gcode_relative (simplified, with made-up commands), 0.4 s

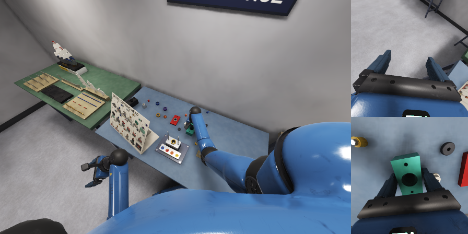R 555 -267 808, 0 0 -100, 70 71 0, 68. L 320 365 1001, 0 82 -57, 100 0 0, 94. Base. Camera 102 -18 1646, 58 -14 -80, -24 -97 0

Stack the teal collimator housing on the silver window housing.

T1 G91 G1 X0.2 Y0.1 Z-0.7 A-0.1 B-0.1 C0.1 S45.9
